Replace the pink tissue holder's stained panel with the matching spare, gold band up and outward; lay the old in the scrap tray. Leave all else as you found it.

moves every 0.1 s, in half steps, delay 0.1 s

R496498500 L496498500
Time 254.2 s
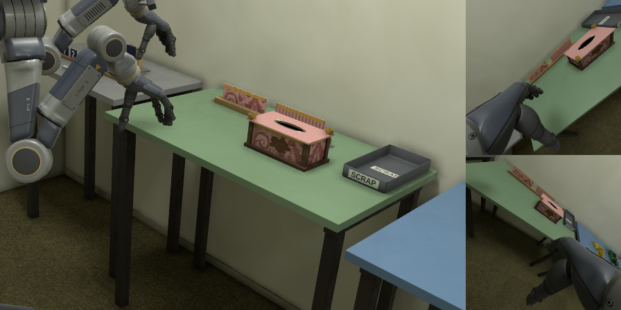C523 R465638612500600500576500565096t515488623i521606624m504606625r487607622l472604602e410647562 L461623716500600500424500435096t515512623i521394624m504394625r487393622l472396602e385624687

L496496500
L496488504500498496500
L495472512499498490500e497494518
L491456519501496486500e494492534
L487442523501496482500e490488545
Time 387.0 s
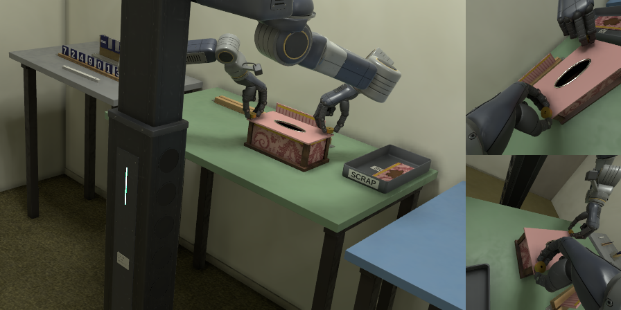C523 R595661698499600501401499487021t515528624i524565626m506564625r490540566l479539560e605603631 L537661716501600499429500430020t514472624i524437625m506437625r490460565l479461559e444631721

R502500496500556498500t501506499i499496499m500497499r500500498l500500499e517516445 L500502500502556502500r500500497l501500497
R500500496500588500500t501511497i499492498m500493498r500500497l500500497 L498500500500588502500i499507498r500500497l501499497
R500500498500598500500t502514496i499492498m500492497r500500497e512536399 L498502498500598502500r500500497
R500500500500596500500t502514496i499492498m500491497r500500497l501500497 L498502498500596500500i498508498r500500497l500500498
R500500500502590500500r500500497e499526416 L498500498498590500500r500499497l500500498e495402554
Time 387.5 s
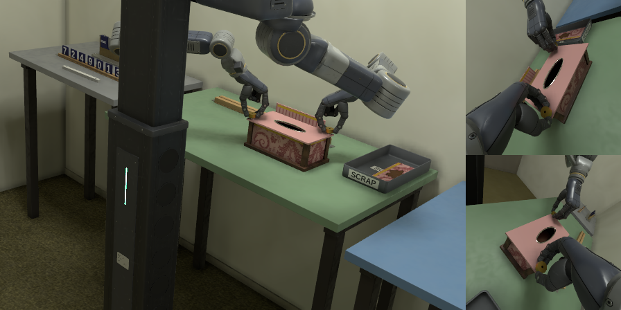C523 R595662698500600499412501547019t515530624i524563625m506564625r490540563l479539557e608607616 L537662716499600500401499484018t515470624i524437625m506438625r490460560l479460554e436617730

R502498498502584500500r500500497l501501498 L498500500498584500500
R502498498500582500500r500500497l500500498 L498500500498582498500
R500500498500582500500e487524451 L500500500500582498500i499509497m500506497r499499498l500499499
R500500498500582500500r500501497l500500498e478536463 L500500500500584498500
R500498498500586500500 L498500500500586500500
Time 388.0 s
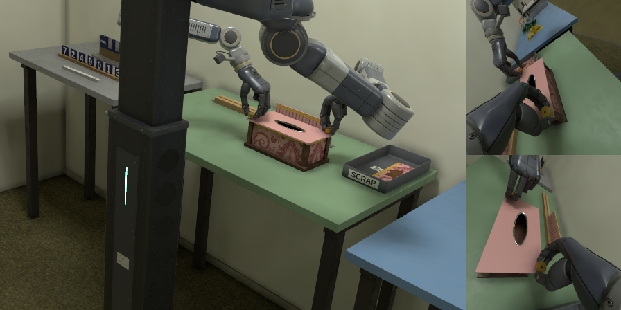C523 R595662698500600500478500597019t516530624i524563625m507563625r490540558l479540553e605616596 L537662716500600500423500564017t515470624i524437625m506437624r490459557l479459552e443600741

R500500498500590500500 L498500500500590500500r500498499l500499499
R500500498500594500500m499493497r499501499l500501499 L498500498500594500500t501488497i498508498m500506498
R500498498500598498500 L498500498500596500500t501486496i498509497e599488515
R500498500500598498500 L498500500500598500500t501491498i499507498m500504499
R502498500500580498500t500507498i499496499m500496499 L498498500500580500500t501495499i500503499m500502499
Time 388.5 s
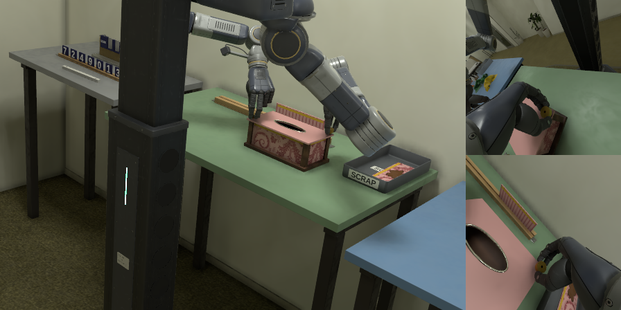C523 R595662698499600500553500585018t516530624i524563625m506563625r490542557l478541552e598625598 L537662716500600500491500600018t515470624i524437625m506437625r490457556l478458551e461600744

R502498498500544498500t500501500i500499500m501500500 L498498500500542500500t500499500i500501500m500501500e546490499
R502498498500496500500t500499500i500502500m500502500 L498500500500494500500t500501500i500499500m500499500
R500498498500444500500t500498500i500503500m500503500e522478463 L498500498502444500500t500502500i500498500m500498500e446508501
R500500498500412500500t500498500i500504500m500504500 L498500498502412500500t500504500i500496500m500497500
R498498498500402500500t500497500i500504500m500504500 L498500498500402500500t500505500i499494500m500495500r500501502l500501501e403514489
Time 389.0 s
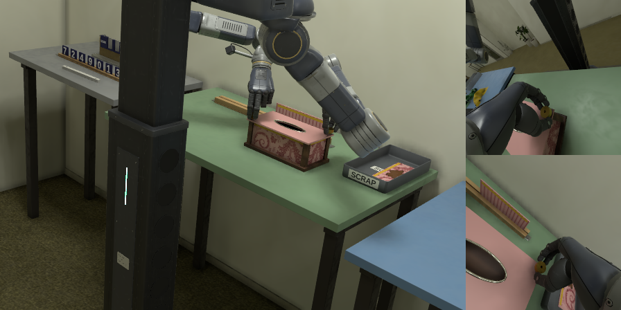C523 R595662698499600499546501589025t516526624i524566626m506566625r490542557l478541552e598626598 L537662716500600500482500598024t515473624i525434626m506434625r490457556l478458551e461600744

R498498498502402500500i500504500m500504500r501499502l500499502 L498498500500404500500t500503500m500495500r500503503l500501504
R500498500502406500500t499498500r500499504l500499503 L498498500500408500500m500497500r500502506l500501503e421500484
R502498500502410502500 L500498498500410500500t500501500r500501505l501501505
R502496500502412502500r500500506l501498503 L500498498500414500500r500501504l500500503
R500496500504414502500l501498503 L498498496498416498500r500501503l500500503e453516477
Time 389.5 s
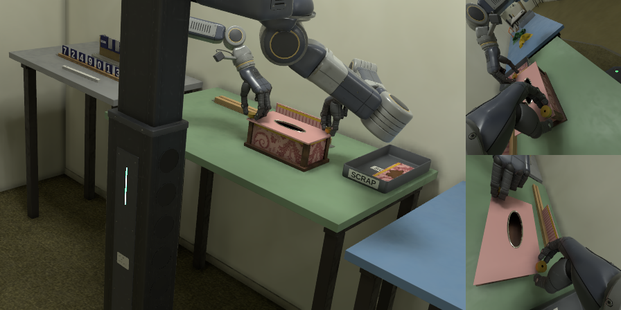C523 R595662697500600499470501596031t515524624i524570626m506570625r490541561l478540555e606615596 L537662716499600500418499557032t515476624i524429626m506430625r490460562l478460556e443601741

R498498500502418502500r500500504 L498500496500418500500r500500502e462542470
R498498500502420500500l500500502 L500500496500420500500r500500502
R500498498502418500500t500504500i500494500m500495500l500501502 L500498498500418500500t500495500i500506500m500505500r500499502l501501502
R500500498500410500500r500500501l500501502 L500498500500410500500
R500498500500404500500t500504500i499494500m500495500e492462603 L500498502502404500500i500506500m500505500
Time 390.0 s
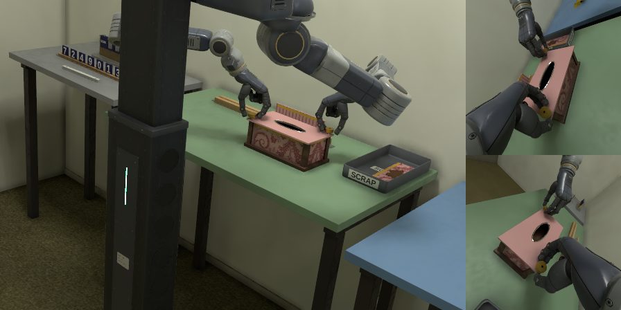C523 R595662698499600500412500547027t515526624i524567626m506568625r490540565l478538559e608610611 L537662715500600499401500484027t515474624i524432626m506432625r490460566l478461559e435612733

R500498498500404500500t500504500m500496500 L500500502502402502500t500496500i500504499m500504500
R500498498502422500500m500497500 L498500500500420502500t500499500i500502500m500501500
R500500498500458500500i500497499m500499499 L498500500500456502500t501493498i500503499m500502499r500500499l500500499
R500500496500486498500t500507498i500494498m500497498r500500498l501501498 L498500500502486502500t502487496i499506498m500504498r500500497l500500497
Rt500512496i499492497m500495497r500500497 Lt502485496i499507498m500505498l501500497
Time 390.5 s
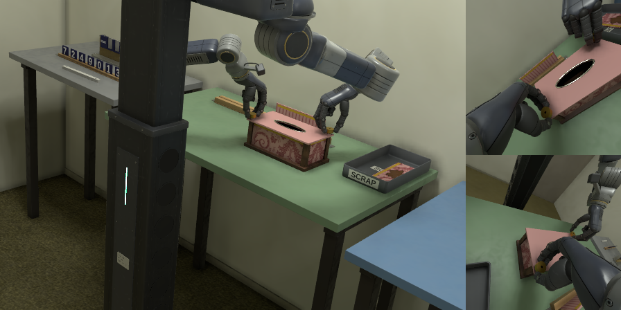C523 R595662698499600500401499485020t516529624i524564626m506564625r490540566l478539560e604603633 L537661716501600499431499428020t514472624i524437625m506436625r490460566l479461559e446632721

Rt500512496m500495498r500500497l501500497 L500500498t502491498i499505499m500503499r500500497l501499497
Rt501513496i499492498m500494498r500500497l500500498 Lr500500497l501499497
R500498498t501509498i499494499m500495499r500500497l500500498 Lr500500497
R500498498500518500500r500500497l500500498e507500486 L498500498500518500500m500502499r500500497l500500498
R500498498500556500500r500500497l501501498 L500500498500556500500
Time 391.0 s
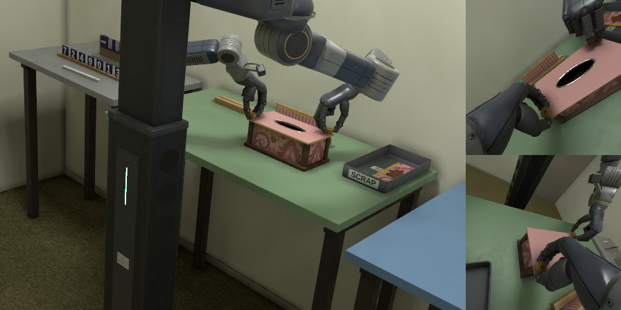C523 R595662698500600500401500486019t515530624i524563626m506564625r490540561l479540556e604602633 L537662716500600500430500429019t515471624i524437625m506437624r490460561l479460554e446632721

R500500496500586500500t501510497i499493498l501501498 L500500498500586500500r500499497l500500498
R500500498500598500500t502512497i499492498m500494498r500501497l500501498e512536399 L498500496500596500500t501490497i499505498l500499498
R500498498500596500500t503513496m500493497l500500498 L498500496500594500500t501489497i499506498m500503499
R500498498502588500500t503514496i498492497l500501498e499526416 L498500498498588500500t501488496i499507497m500505498r499499498l500499499
R500500498502584500500r499501499 L498500498498582498500t501488497i499508498l500499499
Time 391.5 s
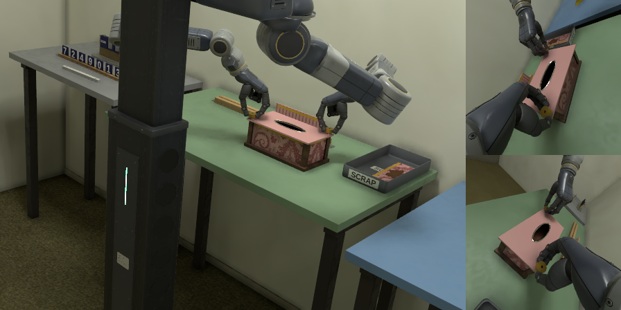C523 R595662698500600499420500560018t514530624i525563626m507564625r490541557l479541552e608610612 L537662716499600500400499500019t515470624i524436625m506436624r490459557l479459552e435612733

R502498498500582500500l500501499 L498500498498580498500r500499499e526456529
R500498498500582500500 L500498498500582498500r500498499
R500498498500582500500t502512497m499494498r500501499 L500500498500584500500
R500498498500584500500t502514496i498491498m499493498 L500500498500584500500
R500498498500586500500r500501499 L498500496500586500500e571502516
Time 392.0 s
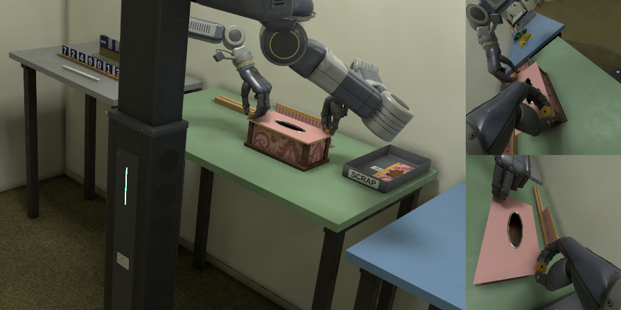C523 R595662698499600500492500600018t515530624i524563625m506563625r490542556l478542551e605615595 L537662716500600500433500574018t515470624i524436626m506436624r490457556l478458551e446601742

R500498498500588498500 L498500496500590498500
R500500500500592498500 L498500498500594500500e593488515
R502498500500596500500 L498500498500596500500
R502498498500586500500t502509498i499494499m500496499 L498498498500584500500t501492498i499505499m500503499e588482505
R502498498500552498500t500502500i500499500m500499500 L498498498500550500500t500498500i500501500m500501500
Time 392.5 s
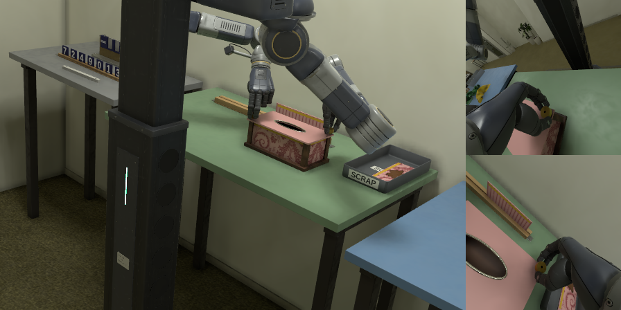C523 R595662698499600500568501573018t515529624i524563626m506563625r490543556l478542551e597626603 L537662716500600499510501599019t515470624i524437626m506436624r490457556l478458551e469598745

R500498498500506498500t500499500i500501500m500501500 L498500498500506500500t500501500i500499500m500499500
R500500498500454498500t500499500i500503500m500503500e518478469 L498500498502454500500t500502500i500498500m500497500
R500500498500418500500t500498500i500504500m500504500 L498500498502416500500t500503500i500496500m500496500e418514497
R500498498500406500500t499496500i500507500m500506500r500500501l500500501 L498498498500404500500t500504500i500496500m500496500
R498498498500406500500i500505499r500499504l500498504 L498498498500406500500i500495500r500501502l500501501e411510487
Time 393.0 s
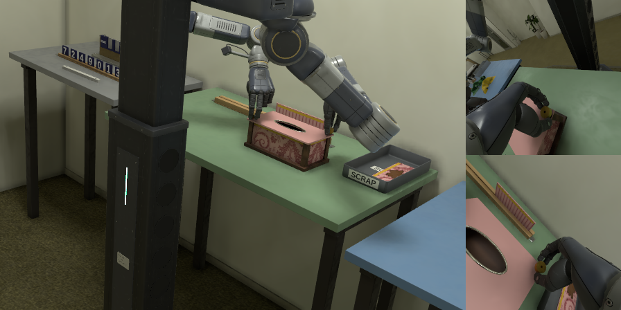C523 R595662698500600499541501591025t516526625i524566626m506566625r490543556l478542551e600623599 L537662716500600500476500597025t514474624i524433626m506433625r490457556l478458551e462600745

R500498498502408502500l500499503 L498500500500412500500t501502500i500497500r500502504l500502504
R502498500502412502500r500498506l501498505 L498498500500414500500m500499501r500504505l501503504e433494486
R500496500502414502500r500500504l500500503 L500498498500416500500r500501505l501501505
R498496500502416502500r500500503l500500503 L498498496500416500500t500501500r500500504e449516477
R498498500502416502500r500500502l500500502 L498500496498416500500r500499503l500500503e456564456
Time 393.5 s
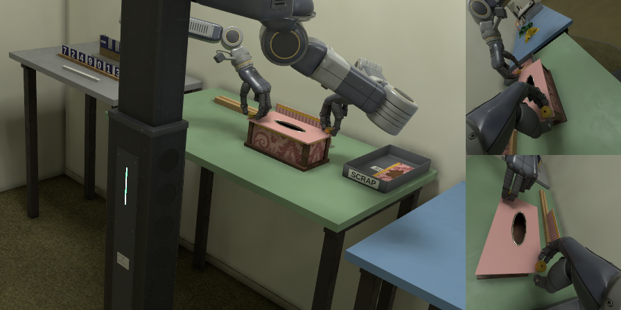C523 R595662697500600499460501592032t515523625i524571625m506570625r490541563l478540557e608611597 L537662716499600500413499549031t515476624i524429626m506430625r490460562l479461556e441600741

R500498500502414500500r500500502 L500500496500416500500r500500502e471582450
R498498500502412500500t500506500i500496500m500495500r500499502l501499502 L500498500502414500500t500495500i500506500m500506500r500501503l500500502
R498500500502408500500r500499502 L500498500502408500500
R500500498502406500500t500505500i500496500m500495500 L500500502500404500500i499507499m500506499
R500498498500404500500t500504500i500496500m500496500 L500500502500402502500t500496500m500501499
